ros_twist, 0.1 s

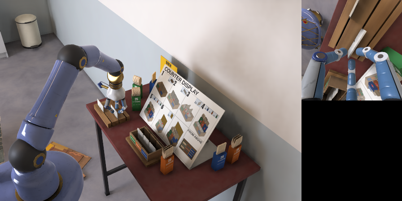R 561 198 879, 1 8 -100, 98 -22 -1, 23, tips 0 -20 146, 17 10 147, -17 10 147. Base. Camera -109 -731 1812, 55 57 -61, 72 -69 1

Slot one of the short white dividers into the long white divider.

twist: {linear: {x: 0.002, y: -0.002, z: -0.025}, angular: {x: 0.00, y: 0.00, z: 0.00}}
gripper: {position: 0.023}
thumb: {thumb_x: 0.000, thumb_y: 0.000, thumb_z: 0.000}
index: {index_x: 0.000, index_y: 0.000, index_z: 0.000}
middle: {middle_x: 0.000, middle_y: 0.000, middle_z: 0.000}
cmd_vel: {linear: {x: 0.000, y: 0.000}, angular: {z: 0.00}}
